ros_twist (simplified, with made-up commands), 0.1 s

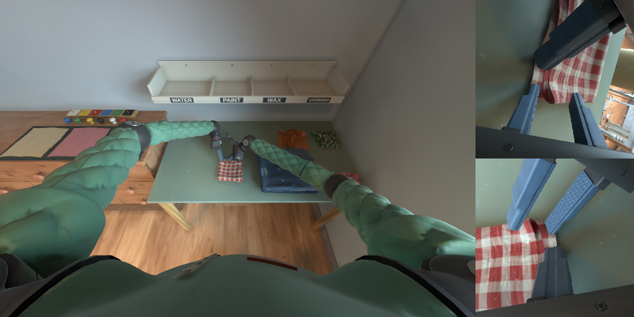R 786 63 779, 0 64 -77, 100 0 0, 0. L 777 108 793, -68 -24 -69, -71 0 70, 37. Base. Head 0 52. Camera 143 0 1620, 61 0 -79, 0 -100 0

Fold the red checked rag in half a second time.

right_twist: {linear: {x: 0.000, y: 0.000, z: -0.008}, angular: {x: 0.00, y: 0.00, z: 0.00}}
right_gripper: {position: 0.000}
left_twist: {linear: {x: -0.020, y: -0.001, z: -0.002}, angular: {x: 0.00, y: 0.00, z: 0.00}}
left_gripper: {position: 0.030}
cmd_vel: {linear: {x: 0.000, y: 0.000}, angular: {z: 0.00}}
head: {pan: 0.00, tilt: 0.00}
